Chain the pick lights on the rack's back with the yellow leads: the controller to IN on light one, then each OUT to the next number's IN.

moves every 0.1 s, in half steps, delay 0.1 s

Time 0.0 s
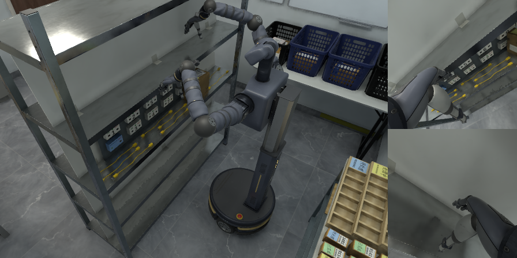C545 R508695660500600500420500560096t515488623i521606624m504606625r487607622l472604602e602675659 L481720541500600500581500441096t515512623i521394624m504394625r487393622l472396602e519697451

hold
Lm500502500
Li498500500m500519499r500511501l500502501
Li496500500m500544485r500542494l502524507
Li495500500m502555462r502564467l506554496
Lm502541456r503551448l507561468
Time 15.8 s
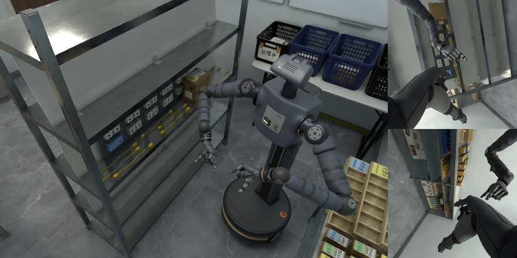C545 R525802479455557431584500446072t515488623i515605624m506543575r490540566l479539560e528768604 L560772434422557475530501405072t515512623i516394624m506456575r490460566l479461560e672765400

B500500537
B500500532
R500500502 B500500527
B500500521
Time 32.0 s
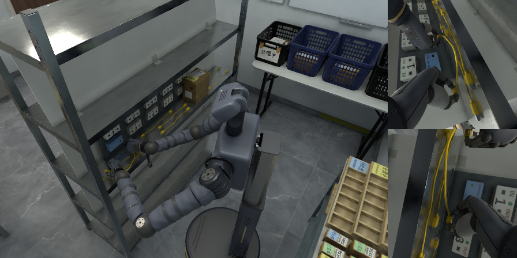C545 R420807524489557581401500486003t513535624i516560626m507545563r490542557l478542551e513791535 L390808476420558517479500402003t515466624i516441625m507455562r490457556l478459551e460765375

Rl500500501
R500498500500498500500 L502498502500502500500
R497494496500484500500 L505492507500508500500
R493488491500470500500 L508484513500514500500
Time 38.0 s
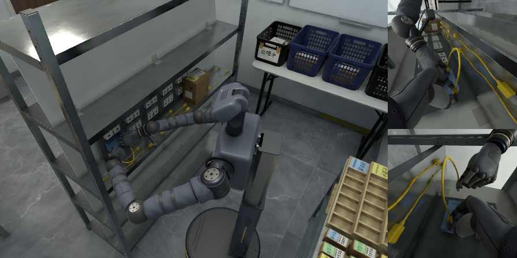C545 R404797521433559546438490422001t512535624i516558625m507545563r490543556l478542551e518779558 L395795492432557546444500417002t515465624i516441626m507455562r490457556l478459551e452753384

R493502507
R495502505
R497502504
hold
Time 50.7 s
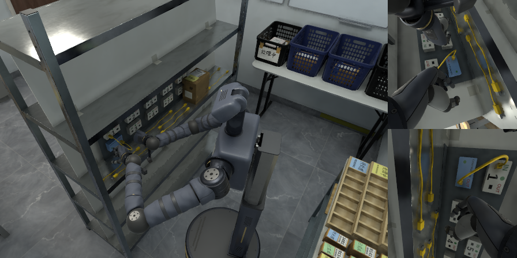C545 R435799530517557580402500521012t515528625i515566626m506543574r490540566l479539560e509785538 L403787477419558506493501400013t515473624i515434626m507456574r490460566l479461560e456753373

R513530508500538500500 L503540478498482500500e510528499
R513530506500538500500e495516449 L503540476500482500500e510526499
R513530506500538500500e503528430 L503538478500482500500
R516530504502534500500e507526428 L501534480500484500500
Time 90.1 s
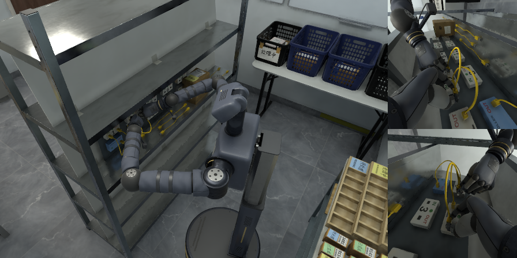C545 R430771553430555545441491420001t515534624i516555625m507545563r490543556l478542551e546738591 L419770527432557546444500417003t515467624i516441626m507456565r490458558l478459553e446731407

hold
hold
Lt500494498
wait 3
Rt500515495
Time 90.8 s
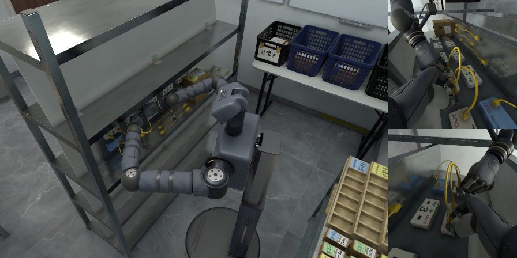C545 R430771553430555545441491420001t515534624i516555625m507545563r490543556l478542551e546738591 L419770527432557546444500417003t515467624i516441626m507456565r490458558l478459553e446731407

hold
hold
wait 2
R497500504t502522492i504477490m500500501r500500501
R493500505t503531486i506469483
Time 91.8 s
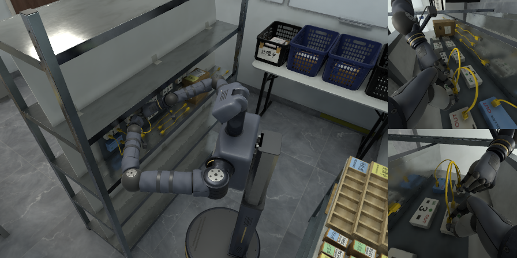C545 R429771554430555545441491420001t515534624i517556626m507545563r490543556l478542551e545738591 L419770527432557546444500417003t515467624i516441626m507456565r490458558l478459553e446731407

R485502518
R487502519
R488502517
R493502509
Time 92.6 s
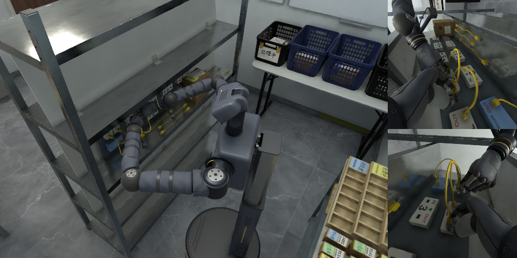C545 R428771554430555545441491420002t514534624i516557626m507545563r490543556l478542551e545738591 L418770527432557546444500417003t515467624i516441626m507456565r490458558l478459553e446731407

hold
hold
hold
R500498500t504525490i505474488
Rt501509498i501491497
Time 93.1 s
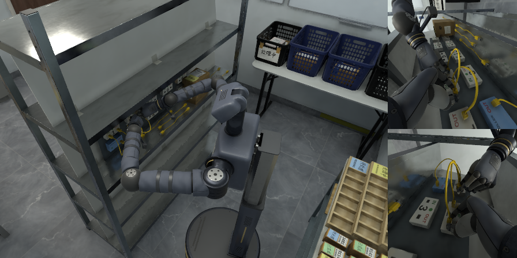C545 R428772554430555545441491420002t514534624i516557626m507545563r490543556l478542551e545738591 L418770527432557546444500417003t515467624i516441626m507456565r490458558l478459553e446731407

R507492495t500499500i500501500
R520484486t500498500i500502500
R541472477t500498500i500503500
R559468480t500497499i500504499 L510496499
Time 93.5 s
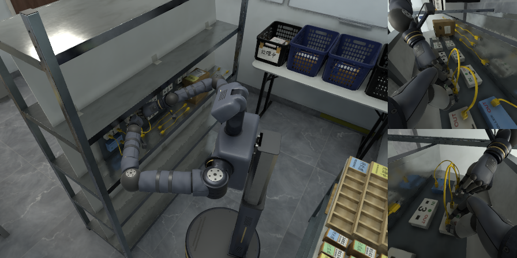C545 R431769552430555545441491420006t514531625i516559626m507545563r490543556l478542551e546738591 L418770527432557546444500417003t515467624i516441626m507456565r490458558l478459553e446731407

R558482508502500498500t500495500i499508500m500499505r500498504l500499504 L544488500
R550504537503500496500t501496500i499506500m500499504r500499504l500499503 L581480499
R540524546503498494500t501498500m500499508r500498507l501498506 L597488499
R535536541503498494500m499500505l500500503 L597502501
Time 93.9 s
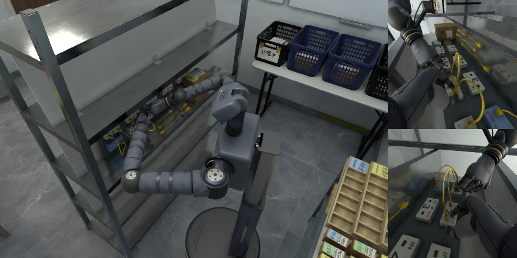C545 R444768557431556546441494419013t514527624i515566626m507544567r490541560l478540555e560735593 L433767527432557546444500417003t515467624i516441626m507456565r490458558l478459553e446734406

R529546540504498497500r500500504l500500503 L584530505500500498500
R521556541504498497500m500500502r500500502l500500502 L563558508
R508562529503498496500m500500502r500500502 L524576517
R496564512503500496500m500500502 L482582526502500500500
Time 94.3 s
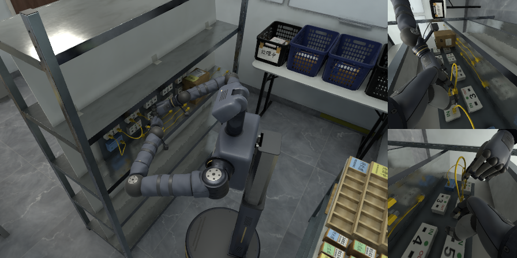C545 R449778565432556547442497418013t514527624i515567626m506543571r490541564l478540558e566735593 L447776528433558546444501417003t515467624i516441626m507456565r490458558l478459553e447743409

R485558494503500496500m500500502r500500501l500500501 L450578528
R476550483m500500502r500500501 L432566523t500493498i501507498
R473546474 L421556520500500498500t500491498i501509498m500499499r500499499l500499499
R473540472500498498500l501499501e458524495 L422546522t501490497i502510497r500499498
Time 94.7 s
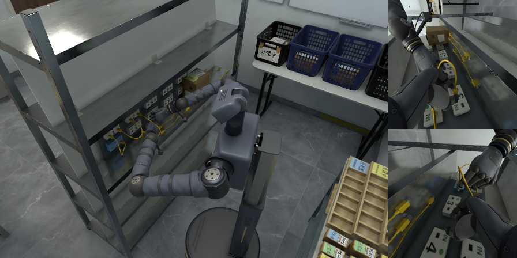C545 R445791563433557547443499418013t514527624i515567626m506543574r490541566l478540559e561740593 L435792534433558547444502417003t515467624i516441626m507456565r490458558l478459553e450751413

R484522482e474512497 L439526522t501488497i502512496
R495506493e490502499 L459508521t501487496i502513495m500500499l500500499
L480498514t502486496i502514495
Lt501490497i501509497m500500499r500500499
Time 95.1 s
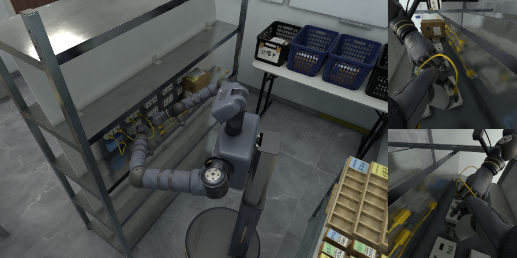C545 R442795560433557546443500418013t514527624i515567626m506543574r490540566l479539560e555744592 L423797539433558547444502417003t515466624i516442626m507455563r490457557l478459551e450745422

Lt501494498i501506498
Lm500500501r500500501
Ll501500501
hold
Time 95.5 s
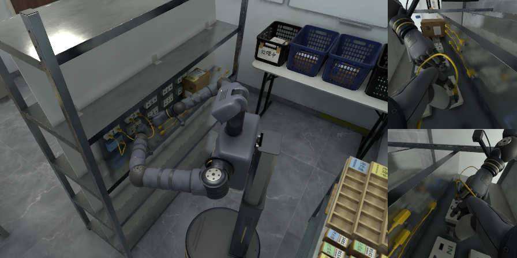C545 R442795560433557546443500418013t514527624i515567626m506543574r490540566l479539560e555744592 L423797539433558547444502417004t515467624i516441626m507455564r490457557l478459551e450745422

L500500502
L493500505504502499500
L489500509
L489502511502500498500
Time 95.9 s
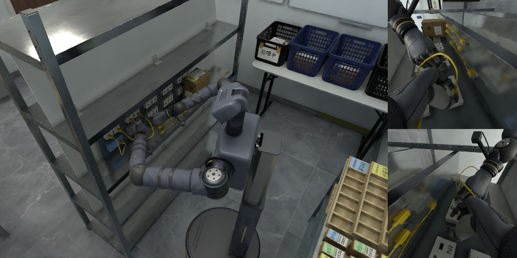C545 R442795560433557546443500418013t514527624i515567626m506543574r490540566l479539560e555743592 L422797540434558548443504418004t515467624i516441626m507455564r490457557l478459552e450744422

L493500509
hold
Lt500493498i501509497
L496500499t500491498i501510497r500500499
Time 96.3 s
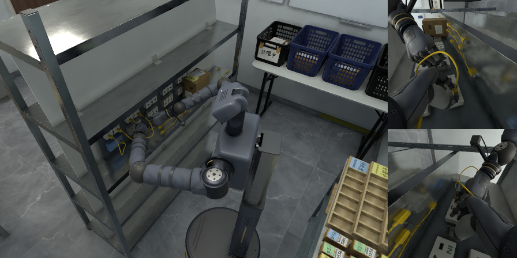C545 R442795560433557546443500418013t514527624i515567626m506543574r490540566l479539560e555743592 L421797541434557548443505418004t516467624i516441625m507455564r490457557l478459552e450742425

Lt500490497i502512496m500500499l500500499
Lt500488497i502513496
Lt501487496i503514495r500500499
Lt502478492i504522490
L496500499t503469487i506530485
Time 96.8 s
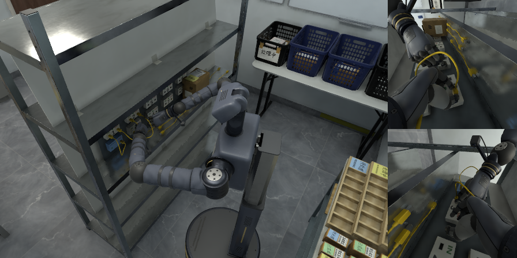C545 R442795560433557546443500418013t514527624i515567626m506543574r490540566l479539560e555743592 L421797541434557549443505418003t516467624i516442626m507455563r490457557l478459551e450742425

L494500501t503469486i505530484
L489500505
L485500508t504469486i506530484
L481500510
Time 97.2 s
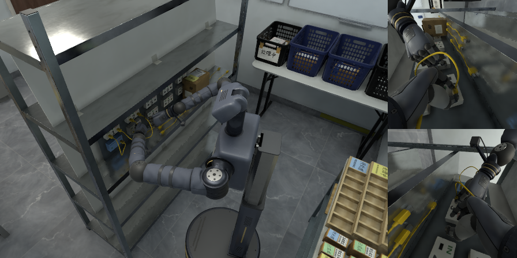C545 R442795560433557546443500418013t514527624i515567626m506543574r490540566l479539560e555743592 L420797541434557549443505418002t515466624i516443625m507455563r490457556l478459551e450740426

L477498509
L475500509
L479502505
R496504503500500500500
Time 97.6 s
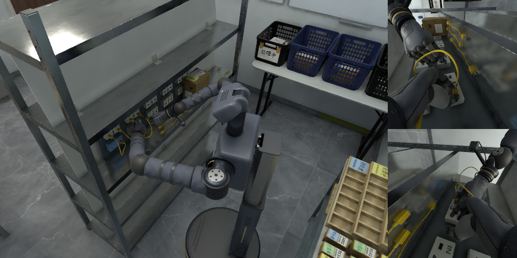C545 R443794559432557547443500418013t514527624i515567626m506543574r490540566l479539560e555743592 L418797542434557549443505418002t517466624i516443625m507455563r490457556l478459551e451734431

L487502504
L496502501
L502502500
L504500499
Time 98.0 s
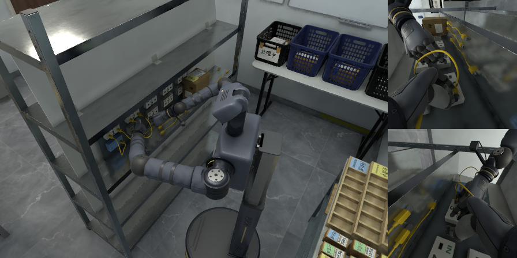C545 R442795560432557547443500418013t514527624i515567626m506543574r490540566l479539560e556744592 L418797542434557549443505418002t516466624i516443625m507455563r490457556l478459551e450737429

L506500499
hold
Lt503475490i505525489m500500499r500499499l500499500
Lt501483495i503517494l500499499
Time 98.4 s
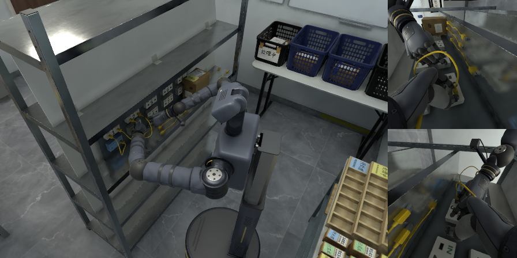C545 R442795560432557547443500418013t514527624i515567626m506543574r490540566l479539560e555744592 L419797542434557549444505418002t515466624i516443625m507455563r490457556l478459551e450740427

hold
Lt502485495i503515494m500500501r500501500l501500500
L498500500t501493497i501506497m500501505r500500503l501502503
L503496496t500502499i499495499m499501509r500504506l501503506
L515490490t500506500i499492500m500501506r500502509l501502505
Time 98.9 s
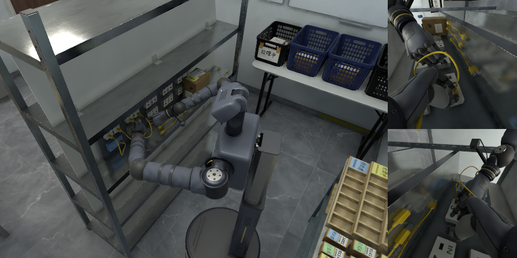C545 R442795560432557547443500418013t514527624i515567626m506543574r490540566l479539560e555744592 L419797542434557549443505418003t515467624i516442625m507456564r490457556l478458551e450739427

L529482478t500506500i499491500m500500503r500502507l500501504
R500498498 L539472461t500505501i499494501m500500502
R505500495500504500500 L544472441498496500500t500502500i500498500r500500502l500500502
R510502489500508500500 L542482423498488500500m500500502l501500502
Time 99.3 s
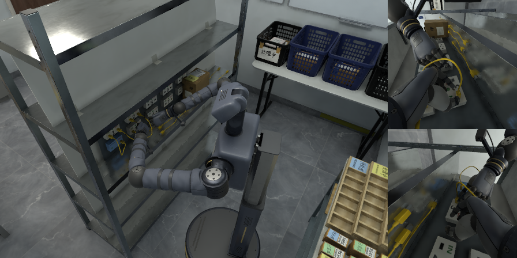C545 R442795560432557546443500418013t514527624i515567626m506543574r490540566l479539560e556744592 L424794537434558548443504418013t515473624i515433625m507456570r490460565l478461557e449745418

R514504486502510500500 L540488412500480500500t500499500i500501500m500500502l501500502
R516506484502512500500 L538488408500474500500m500500502l501500502
R519506480500516500500 L536486408498470502500m500500502l500500501
R521508479500518500500 L534488412498468502500
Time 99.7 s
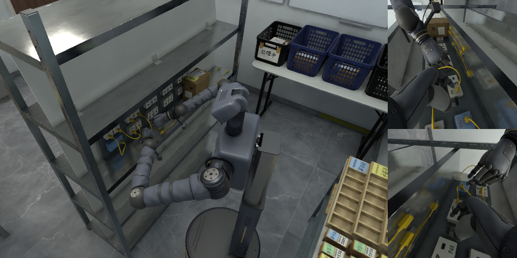C545 R445796557436557552437500422013t514527624i515567626m506543574r490540566l479539560e556747591 L433790519428558539455504411013t515473624i515433626m507457573r490460566l479461559e451758400

R521508477500520500500 L527490419498466500500
R520508474500522500500 L516492427498464500500
R522508473500524500500 L504496438498464500500
R524510471500526500500 L492502451498464500500
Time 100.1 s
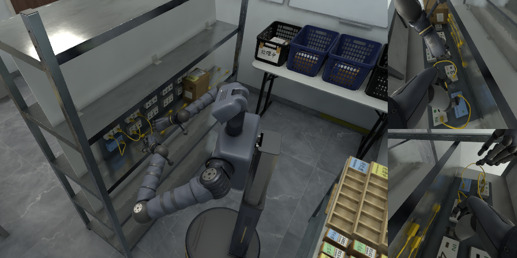C545 R450798553445557561426500432013t514527624i515567626m506543574r490540566l479539560e554752590 L439787500421558519479503402013t515473624i515433626m507457574r490460566l479461560e456766389

R524512471500528500500 L479506457496462501500
R522512469500530500500 L469510462496462501500
R523512465502532500500 L463512461498466500500
R525512463502534500500 L462514453498468500500e503502490
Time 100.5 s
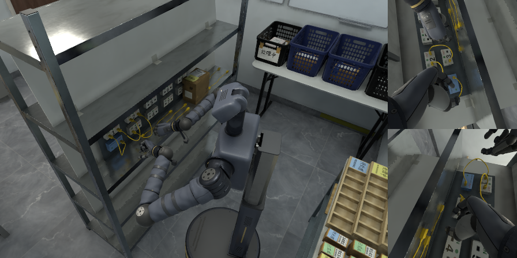C545 R456800546460557572412500452013t514527624i515567626m506543574r490540566l479539560e545763584 L434788487419558493510502401013t515473624i515433626m507457574r490460566l479461560e458770389

R527514461500536498500 L480516441498472500500
R527512463500536498500 L511514431498478502500
R520508472502528500500 L524512443498486502500
R510504485502514500500 L514506472
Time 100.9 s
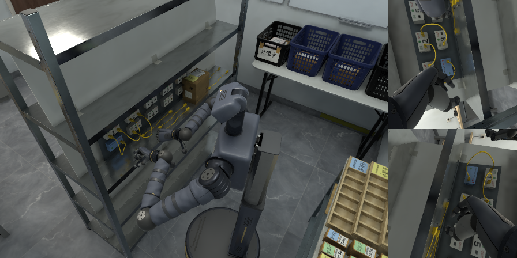C545 R462803539478558579404500474013t514527624i515567626m506543574r490540566l479539560e537772576 L431791475421558478527501404013t515473624i515433626m507457574r490460566l479461560e460771384

hold
hold
hold
hold
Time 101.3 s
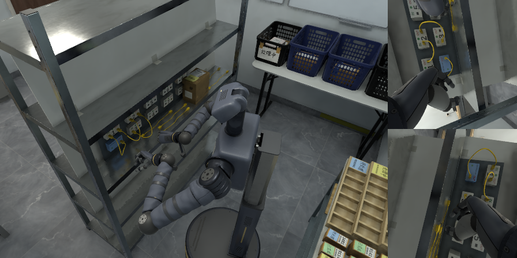C545 R464804537483557580402500480013t514527624i515567626m506543574r490540566l479539560e535775573 L433792471422557476530500404013t515473624i515433626m507457574r490460566l479461560e461772382

hold
R500498498
hold
hold
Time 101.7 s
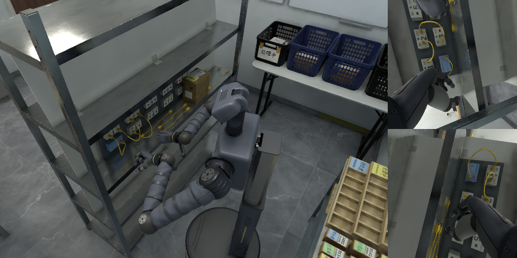C545 R464803537483557580402500480013t514527624i515567626m506543574r490540566l479539560e535775573 L433792471422557476530500405013t515473624i515433626m507457574r490460566l479461560e461772382

hold
hold
B500500505
B500500514
B500500524
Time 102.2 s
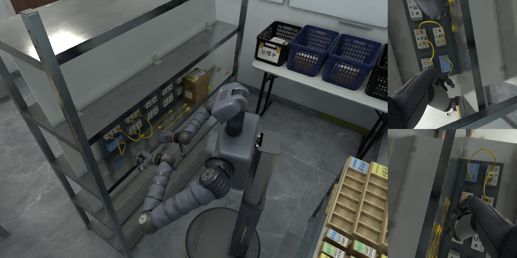C545 R463803536482557580402500479013t514527624i515567626m506543574r490540566l479539560e533775573 L433792470422557475531500405013t515473624i515433626m507457574r490460566l479461560e463772380

R498498498 B500500534
Re494494501 L501500496 B500500543
L501500496500498500500 B500500551
R500500498 B500500558
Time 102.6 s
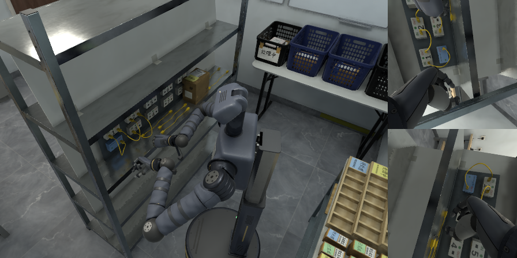C545 R455803526475557578405500470013t514527624i515567626m506543574r490540566l479539560e522774570 L432792458424557468539500408013t515473624i515433626m507457574r490460566l479461560e469772372

B500500564
R500500498 L500498498 B500500569
B500500573
R500500498 B500500577
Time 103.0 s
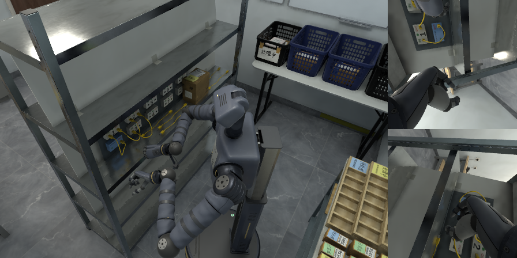C545 R443803504460557572412500452013t514527624i515567626m506543574r490540566l479539560e500774560 L433792432432557453557500418013t515473624i515433626m507457574r490460566l479461560e486772356

B500500579
B500500579
B500500579
B500500577
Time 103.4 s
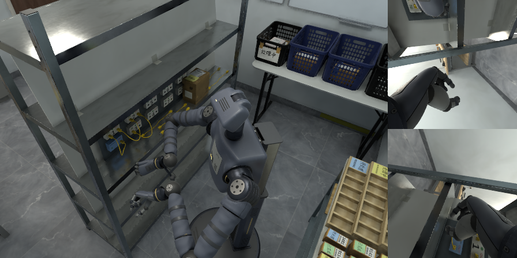C545 R434803474444557561426500432013t514527624i515567626m506543574r490540566l479539560e476774541 L442792402445557439575500434013t515473624i515433626m507457574r490460566l479461560e511772340

B500500574
B500500569
B500500564
B500500557
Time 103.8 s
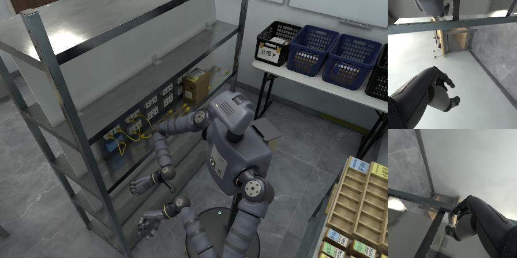C545 R432803444432557546444500417013t514527624i515567626m506543574r490540566l479539560e458774519 L456792375461557428588500452013t515473624i515433626m507457574r490460566l479461560e538772331

L500500502 B500500550
R500500502 B500500542
B500500533
B500500523
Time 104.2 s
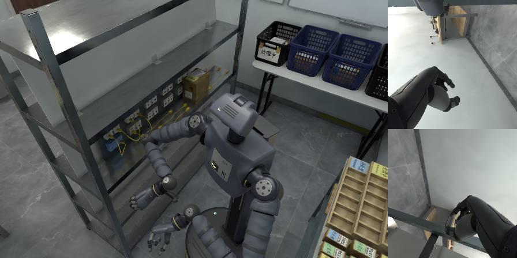C545 R435803423426557535457500410013t514527624i515567626m506543574r490540566l479539560e448774502 L469792360473557423594500467013t515473624i515433626m507457574r490460566l479461560e557772329

R499500504 L498500502 B500500513
L497500504 B498500505
B489500501
B474500500
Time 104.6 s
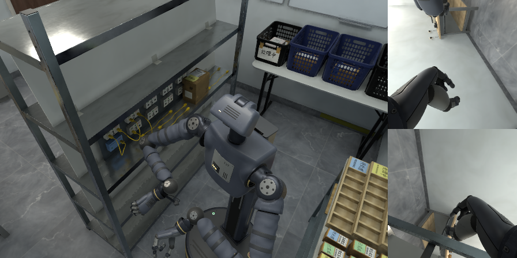C545 R437803418424557532462500408013t514527624i515567626m506543574r490540566l479539560e447774498 L474792356477557421596500472013t515473624i515433626m507457574r490460566l479461560e564772330

B460500500
B450500500
B446500501
B448500501
